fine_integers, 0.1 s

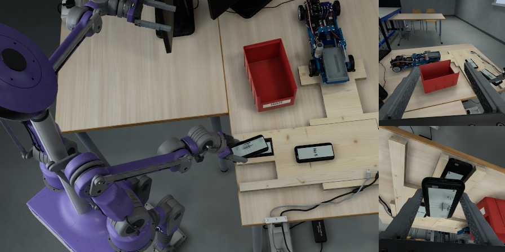R 356 -303 107, 45 -26 -86, 49 87 0, 66. L 494 93 408, 50 -82 -27, -83 -54 11, 80. Camera -141 -775 1719, 25 38 -89, 65 -75 -13
35588,-30292,10671,6675,25266,-1877,6557,49411,9312,40756,18715,-9175,13394,8000

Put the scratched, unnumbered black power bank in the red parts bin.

38531,-29239,13166,4642,25568,-1348,5468,49385,9328,40766,18716,-9175,13396,8000
